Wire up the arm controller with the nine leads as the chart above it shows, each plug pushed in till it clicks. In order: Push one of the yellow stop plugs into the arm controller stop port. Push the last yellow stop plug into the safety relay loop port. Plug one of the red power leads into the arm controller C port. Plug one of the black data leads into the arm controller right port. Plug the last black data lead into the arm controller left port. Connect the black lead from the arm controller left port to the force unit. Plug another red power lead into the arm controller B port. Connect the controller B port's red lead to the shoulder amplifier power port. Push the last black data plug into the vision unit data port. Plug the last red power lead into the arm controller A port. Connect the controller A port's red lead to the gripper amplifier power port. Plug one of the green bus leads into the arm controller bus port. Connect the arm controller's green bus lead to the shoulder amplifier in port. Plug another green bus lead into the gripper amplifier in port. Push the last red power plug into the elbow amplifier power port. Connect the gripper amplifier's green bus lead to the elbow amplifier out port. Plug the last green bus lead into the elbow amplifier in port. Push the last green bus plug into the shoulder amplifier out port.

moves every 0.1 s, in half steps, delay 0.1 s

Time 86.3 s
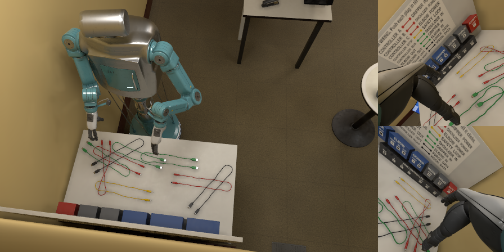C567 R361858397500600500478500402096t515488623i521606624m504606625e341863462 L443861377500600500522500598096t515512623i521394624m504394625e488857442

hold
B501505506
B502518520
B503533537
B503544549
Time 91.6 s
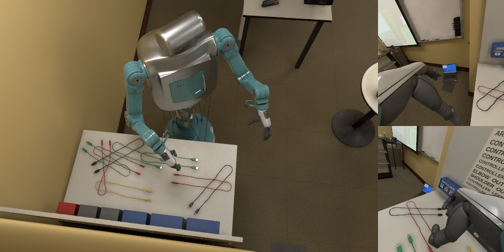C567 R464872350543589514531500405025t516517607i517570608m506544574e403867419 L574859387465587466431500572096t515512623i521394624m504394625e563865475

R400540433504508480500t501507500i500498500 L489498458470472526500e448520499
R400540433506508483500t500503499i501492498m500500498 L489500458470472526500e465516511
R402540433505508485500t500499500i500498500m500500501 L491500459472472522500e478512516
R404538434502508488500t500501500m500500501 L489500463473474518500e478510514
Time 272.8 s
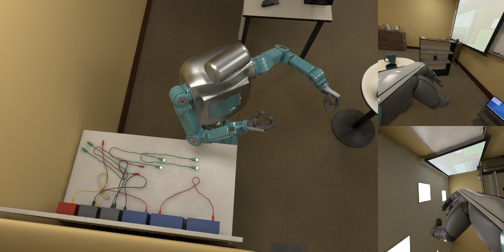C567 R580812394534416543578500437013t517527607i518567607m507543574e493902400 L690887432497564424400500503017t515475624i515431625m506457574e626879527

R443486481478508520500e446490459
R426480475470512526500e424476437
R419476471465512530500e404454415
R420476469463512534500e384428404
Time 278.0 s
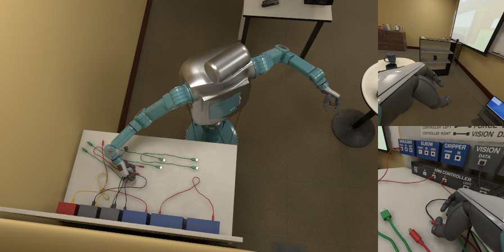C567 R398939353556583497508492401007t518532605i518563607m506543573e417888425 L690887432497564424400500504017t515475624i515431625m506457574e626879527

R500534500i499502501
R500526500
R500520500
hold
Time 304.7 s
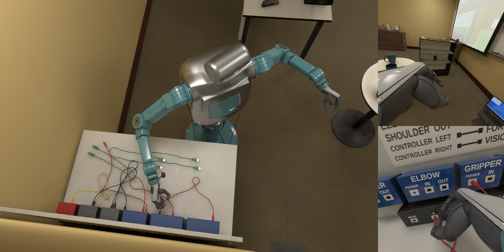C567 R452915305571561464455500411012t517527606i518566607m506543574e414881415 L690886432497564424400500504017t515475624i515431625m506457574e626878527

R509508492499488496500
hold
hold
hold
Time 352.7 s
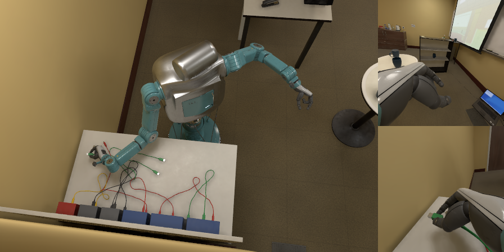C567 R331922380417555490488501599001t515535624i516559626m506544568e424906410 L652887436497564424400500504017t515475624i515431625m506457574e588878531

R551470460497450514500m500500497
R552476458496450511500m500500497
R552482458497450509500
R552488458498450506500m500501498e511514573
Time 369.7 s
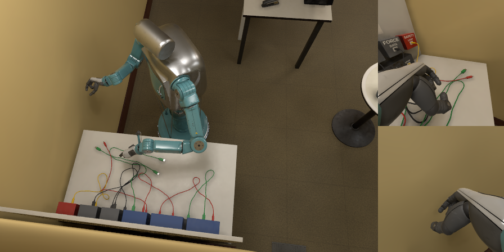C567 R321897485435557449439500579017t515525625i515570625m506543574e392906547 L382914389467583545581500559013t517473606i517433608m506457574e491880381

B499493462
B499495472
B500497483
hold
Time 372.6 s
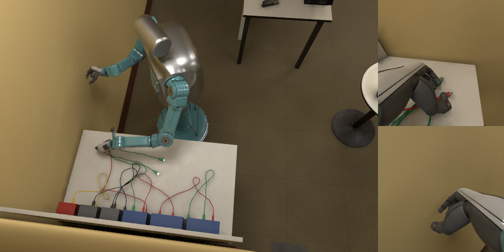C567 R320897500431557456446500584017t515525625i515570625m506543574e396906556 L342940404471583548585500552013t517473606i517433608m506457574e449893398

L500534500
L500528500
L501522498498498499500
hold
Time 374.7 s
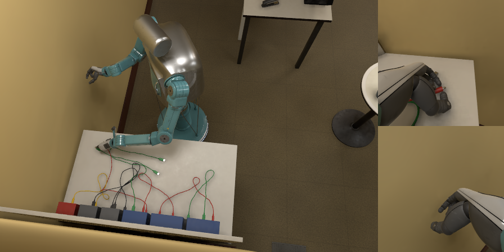C567 R320897500431557456446500584017t515525625i515570625m506543574e396906556 L340944407470583547584500554011t517472606i518435608m507457573e448895401

L500508487m499499503
L504508487
L513510485
hold
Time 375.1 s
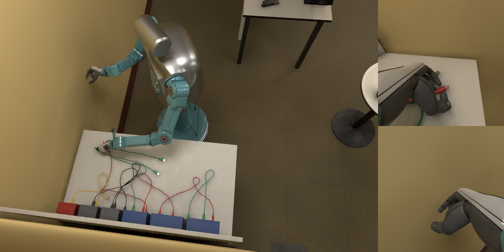C567 R320897500431557456446500584017t515525625i515570625m506543574e396906556 L341945405470583547584500554011t518472606i518435608m506456575e448895400

L506506496m501500500
Lm501500499
Li499500500
Lt499498500i499502500
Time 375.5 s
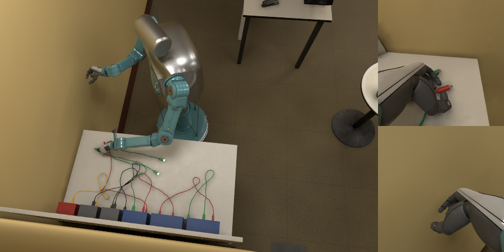C567 R320897500431557456446500584017t515525625i515570625m506543574e396906556 L342945404470583547584500554011t518472606i518435608m506456575e448895400

Lt499495500i500505500
hold
Li501505500
Li501504500
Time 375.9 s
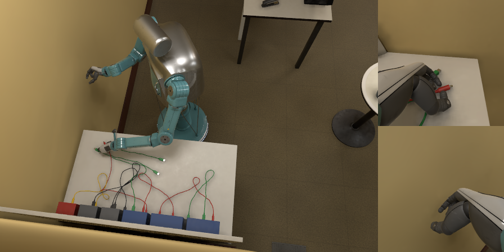C567 R320897500431557456446500584017t515525625i515570625m506543574e396906556 L342945404470583547584500554006t518468606i518439607m507456574e448895400

Li500504500
Lt499498500i500504500
Li500504501
Lt500501500i500500501
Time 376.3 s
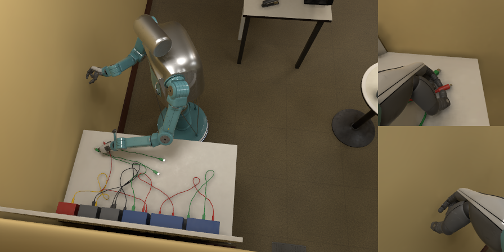C567 R320897500431557456446500584017t515525625i515570625m506543574e396906556 L342945404470583547584500554002t518467606i518443607m507456574e448895400

Lt500493497i501506497m500500498
Lt501486493i502512492m500500497
L502506501t502481489i504516488
L502502501t502481490i503517489m500500497
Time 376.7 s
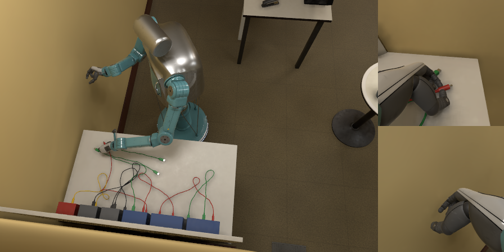C567 R320897500431557456446500584017t515525625i515570625m506543574e396906556 L342945404470583547584500554001t518466606i522444608m507456572e448895400

L502480501t502481489m500500497
L506454496500496500500m500500497
L530434480500484500500t502485492i503514491m500500497
L558428465498470499500t501489494i502511493m500500497
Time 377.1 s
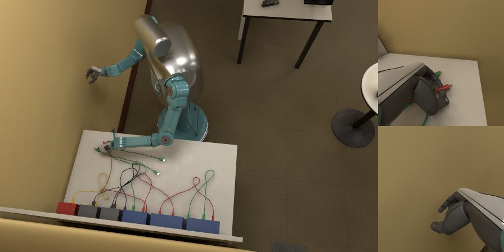C567 R319897500431557456446500584017t515525625i515570625m506543574e396906556 L343939403469583546583500556000t518465606i519444608m507456569e453895398

L577434452498460499500t501491495i502509494m500500497e583502479
L588444445498456499500t501489494i501511493m500500497e585500484
L591452442499456497500t502486492i499513491m500500497
L594456441501454498500t503485491i502514490
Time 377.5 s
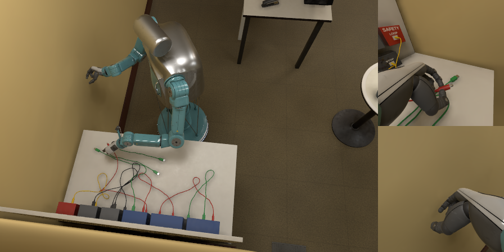C567 R320897500431557456446500584017t515525625i515570625m506543574e396906556 L360926392457584534563501578000t517465606i519444608m507456565e471895395

L596460441501452498500t503483490i503516489m500499498
L596462439499450497500t503481489i504517488
L596466439499450497500
L596470439499448496500
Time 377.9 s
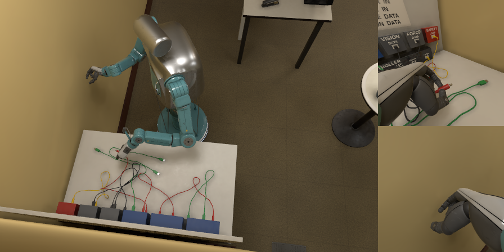C567 R320897500431557456446500584017t515525625i515570625m506543574e396906556 L380917379449584517532500595000t518464606i519444608m507455563e485894396

L595474437499448496500
L593476436499448496500e539494509
L592478438499448496500e534494507
L593480436501448496500e527498509
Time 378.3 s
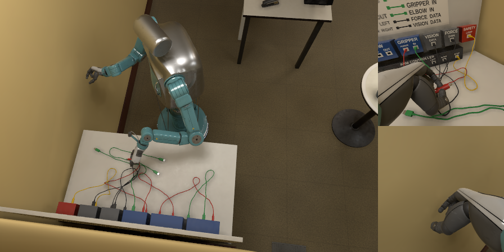C567 R320897500431557456446500584017t515525625i515570625m506543574e396906556 L400911365448585497495500600000t518464606i518444608m507455563e494893398

L593484436501448496500e521502511
L591486436501448496500e516500508
L592488434501448496500e511500506
L592490432501448496500e506500502
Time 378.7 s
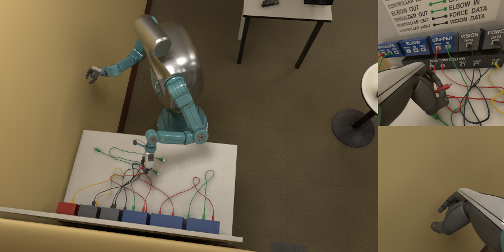C567 R320897500431557456446500584017t515525625i515570625m506543574e396906556 L419907351453586479458500591000t518464606i518444608m507455563e498893400

L591492429501446496500e501498498
L590494427501446496500e496496492
L591496425501448496500e494494487
L589498422501450498500e491492482
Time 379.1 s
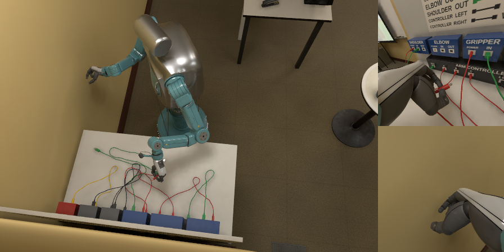C567 R320897500431557456446500584017t515525625i515570625m506543574e396906556 L439905335466587464427500569000t518464606i518444608m507455563e498892399

L585500421501452498500e486488478
L580502417503452499500e480484470
L575504413503454499500e475478462
L568506409503458499500e468472458
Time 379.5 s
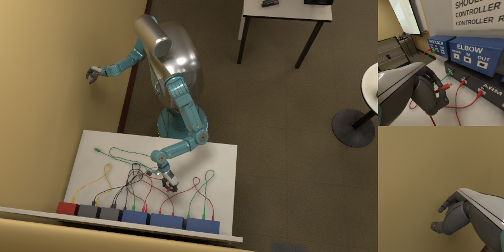C567 R320897500431557456446500584017t515525625i515570625m506543574e396907556 L458905318481588456408499539000t518464606i518444608m507455563e494889393

L551506412501462498500e459466453
L532506418501468498500
L513504435501480498500
L501502452
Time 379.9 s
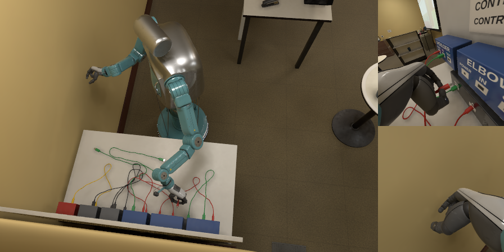C567 R320897500431557456446500584017t515525625i515570625m506543574e396907556 L468906300493588454401500514000t518464606i518444608m507455563e485882383

L498500474
L499500491
Lt502484490i504517488
Lt502488493i503513491m500500499
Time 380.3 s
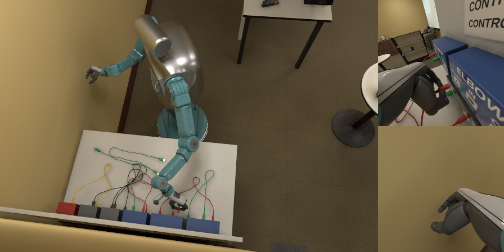C567 R320897500431557456446500584017t515525625i515570625m506543574e396907555 L468906295494588453401500513000t518464606i518444608m507455563e483880381

Lt501492496i502509494
Li502509495
hold
Lt501492496
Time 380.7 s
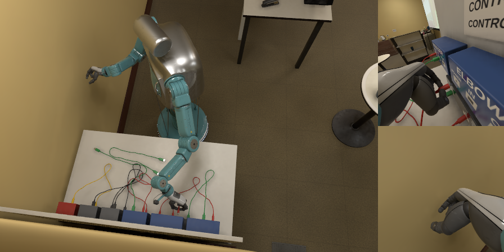C567 R320897500431557456446500584017t515525625i515570625m506543574e396907555 L468906295494588453401500513000t518465606i519444608m507455562e483880382

hold
hold
L501498498500494500500
L500496494500492500500
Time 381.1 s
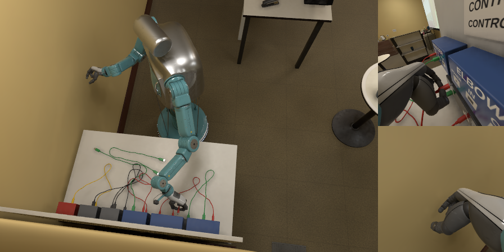C567 R320897500431557456446500584017t515525625i515570625m506543574e396907555 L468906295494588453401500513000t518465606i519444608m507455562e482880381

L498496487
L497498482500498500500
L499498485
L499498489
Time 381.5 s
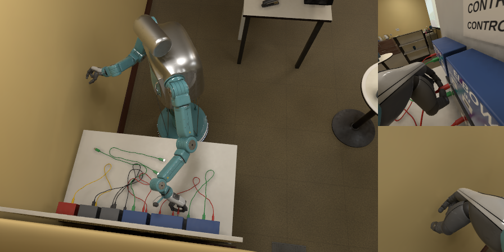C567 R320897500431557456446500584017t515525625i515570625m506543574e396907555 L468906292496588453400500509000t518465606i519444608m507455562e479877379

hold
Lt501490495i501510493m500500501
Lt502488494i502512492
Lt502486492i503514491
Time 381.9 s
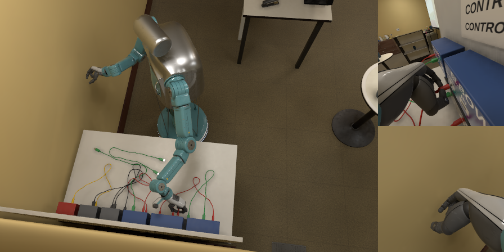C567 R320897500431557456446500584017t515525625i515570625m506543574e396907555 L468906291496588453400500509000t517465606i518444608m507455562e479877379

L501498498t503483490i504516489
L500498494t503482489i504518487
L499496491
L498496487
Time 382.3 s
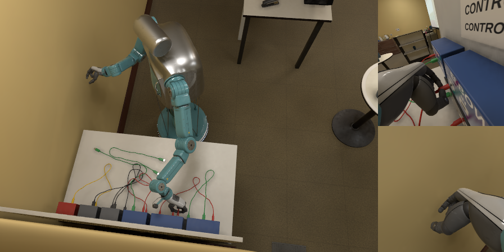C567 R320897500431557456446500584017t515525625i515570625m506543574e396907555 L467905291496588454400500509000t517465606i519444608m507455563e478877379

L499496485
L497494484
L497494482
L496496482
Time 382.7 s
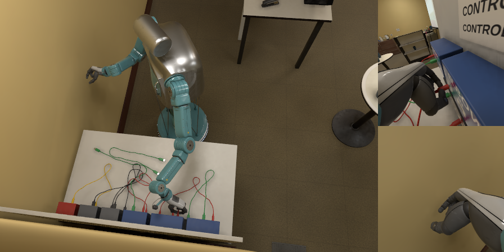C567 R320897500431557456446500584017t515525625i515570625m506543574e396907555 L467905289496589454400500509000t516464606i519444608m507455563e477875378

L495496484
L495494484
L494496487
L498498493
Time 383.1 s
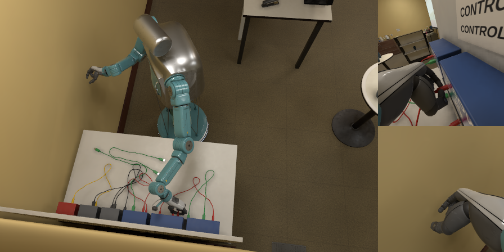C567 R320897501431557456446500584017t515525625i515570625m506543574e396907555 L467905289496589454400500508000t515464605i518443609m507455563e476874377

L503502499
L503502503
L502502507
hold
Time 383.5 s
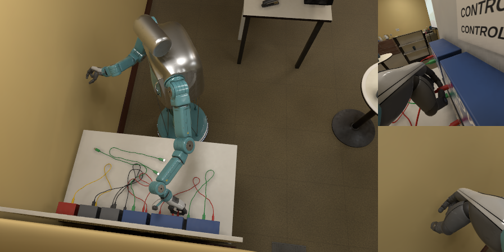C567 R319897500431557456446500584017t515525625i515570625m506543574e396907555 L467905289496588453400500509000t516464606i519444608m507455563e477876378

Lt503485492i503515490m500500499
hold
Lt502484490i503516489
L500500500t503482488i504518487
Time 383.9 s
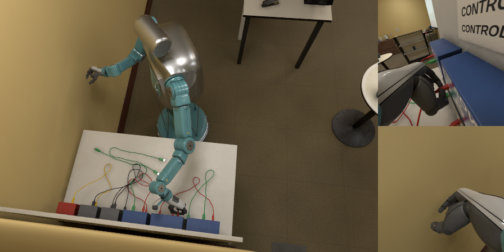C567 R320897500431557456446500584017t515525625i515570625m506543574e396907555 L467905289496588453400500509000t517464606i519444608m507455562e477876378

Lm500500501
hold
hold
Lt502484491i503515490
Lt501493496i502507496
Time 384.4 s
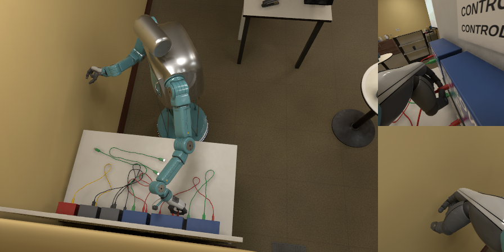C567 R320897500431557456446500584017t515525625i515570625m506543574e396907555 L467905289496588453400500509000t517464606i518444608m507455563e477876378

L502500501t500501500i499500500
Li499499500
Lt500502500i499498500
Lt500503501i500497500
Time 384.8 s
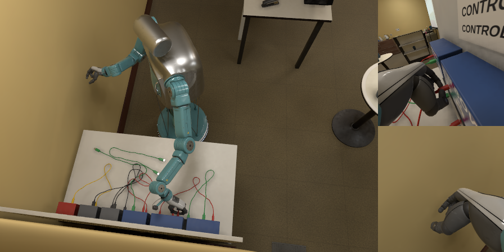C567 R320897500431557456446500584017t515525625i515570625m506543574e396907555 L467905289496588453400500509001t516465606i518443609m507455563e477876378

Lt500505500i499495499
L500500500t500510500i499491499m500501505
Lt500507500m500502507
Lt501502500m500501508
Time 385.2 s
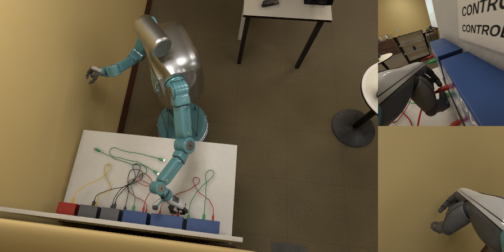C567 R320897500431557456446500584017t515525625i515570625m506543574e396907555 L468905289496588453400500509012t516473606i518436608m507456565e477876378

Li500499500m499500506
Lm499500505
hold
L501500498m500500502
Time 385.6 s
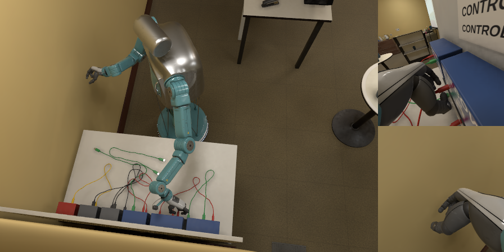C567 R320897500431557456446500584017t515525625i515570625m506543574e396907555 L467905289496588453400500509013t517473606i517433608m506457573e477876378

hold
L503492518
L504482546
L501474574498512499500
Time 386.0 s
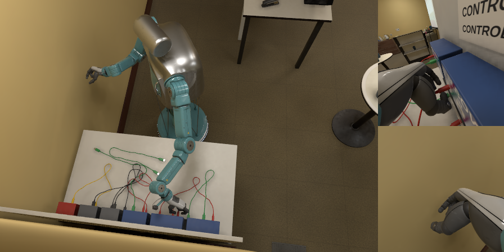C567 R319897500431557456446500584017t515525625i515570625m506543574e396907555 L468904292496588453400500509013t517473606i517433608m506457574e480878380

L490468594497528501500
L470474604497540501500
L446488604497548501500e551540555
L430502597497552501500e540532549
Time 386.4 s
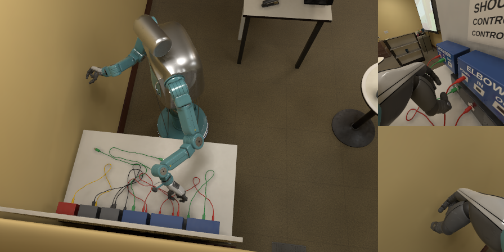C567 R320897500431557456446500584017t515525625i515570625m506543574e396906555 L463898312485587453405500531013t517473606i517433608m506457574e493888391

L420512589497552501500e530528544
L416520581497554501500e523524539
L413522576497554503500e520518534
L413524570499556504500e520514530
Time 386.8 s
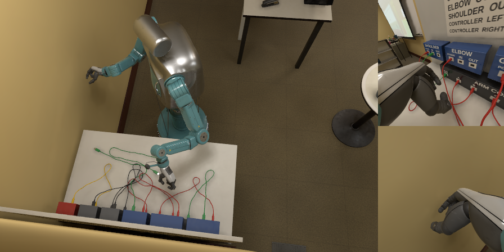C567 R320897500431557456446500584017t515525625i515570625m506543574e396907555 L445901330467585460424501565013t517473606i517433608m506457574e499893400

L412526568499556504500e517510525
L411528563498554506500e515506520
L412528561498554506500e513502513
L412528561500556506500e508500507
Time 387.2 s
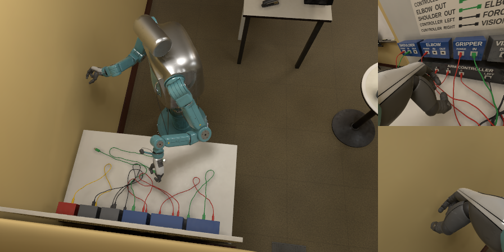C567 R320897500431557456446500584017t515525625i515570625m506543574e396906555 L426906345452584474454501589013t517473606i517433608m506457574e502894403

L410528561500556506500e503498499
L408528560500556506500e496496492
L409530558500556506500e488496485
L406532559500554506500e480496478
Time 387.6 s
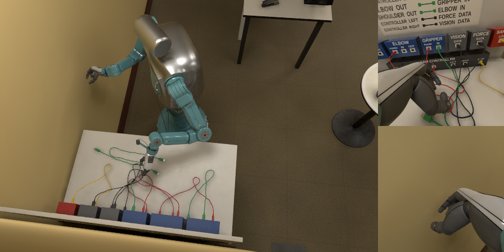C567 R320897500431557456446500584017t515525625i515570625m506543574e396906555 L406912358443582496493500600013t517473606i517433608m506457574e501893402

L404532561500554506500
L399532561502554507500
L397532561503554505500
L405530557503550505500
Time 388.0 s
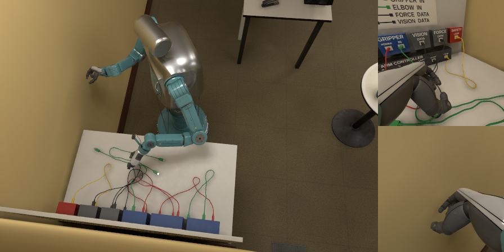C567 R320897500431557456446500584017t515525625i515570625m506543574e396907555 L386919372443580519532500595013t517473606i517433608m506457574e491893396

L413526551503542505500
L429522542501532504500
L445516532501524503500
L468510519502516501500
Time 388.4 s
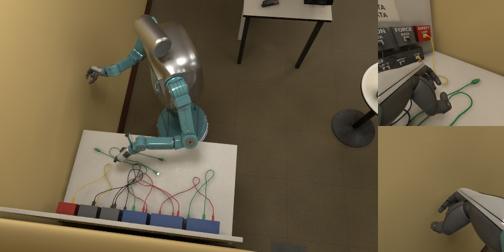C567 R320897500431557456446500584017t515525625i515570625m506543574e396907555 L369924383449578536557500582013t517473606i517433608m506457574e480893393

hold
hold
L500498500
hold
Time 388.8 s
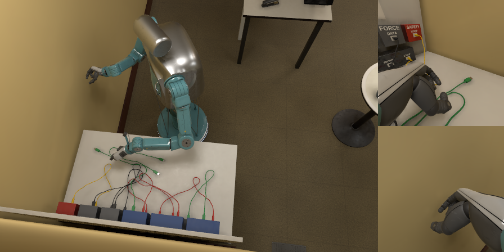C567 R320897500431557456446500584017t515525625i515570625m506543574e396907555 L366925385450578539561500579013t517473606i517433608m506457574e478893392

Lt500502503i499498504
Lt501510512i498487513
Lt502524518i497473517
Lt499530515i499469512
Lt498528506i500475503
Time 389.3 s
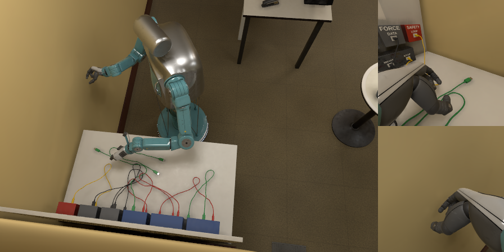C567 R320897500431557456446500584017t515525625i515570625m506543574e396907555 L366925385450578539561500579038t519488621i514413624m506457574e478893392

Li501487498
Lt498510498
hold
hold
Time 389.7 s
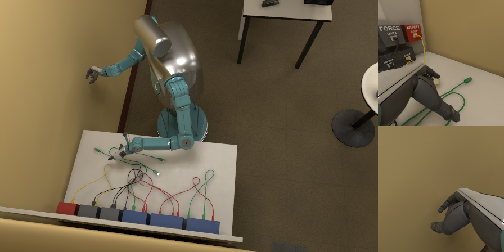C567 R320897500431557456446500584017t515525625i515570625m506543574e396907555 L366925385450578539561500579070t516512623i515397625m506457574e478893392

hold
L475500504501496503500t500498501i500502501
L446502509503490505500t500493502i500508501
L419504515504484508500t500488501i500512500
